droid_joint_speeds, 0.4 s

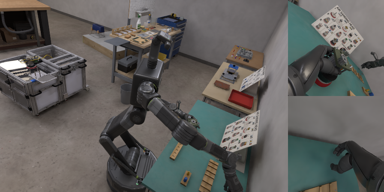R joints 93 46 -124 65 -115 51 -95, 596 -469 891, -2 0 -100, 68 -73 -1, 36, tips 15 21 124, 24 72 125, 6 72 125, -10 40 66, -22 40 59. L joints -16 10 -19 110 69 -14 22, 388 15 895, 33 -94 -9, -94 -33 1, 52, tips 9 -15 127, 28 -86 127, 2 -80 132, -13 -118 118, -30 -109 99. Torso joints 347. Base. Camera 105 -1127 1840, -9 82 -56, 97 21 14

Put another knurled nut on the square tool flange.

[-0.42, -0.15, 0.30, -1.02, 0.81, -0.58, -1.56, 0.63, 0.000, 0.000, 0.000, 0.000, 0.000, 0.000, 0.000, 0.000, 0.000, 0.000, 0.000, 0.000, 0.000, 0.000, 0.000, 0.00, 0.00, 0.00, 0.00, 0.01, 0.00, 0.00, 0.61, 0.000, 0.000, 0.000, 0.000, 0.000, 0.000, 0.000, 0.000, 0.000, 0.000, 0.000, 0.000, 0.000, 0.000, 0.000, 0.000, 0.000, 0.000, 0.000]
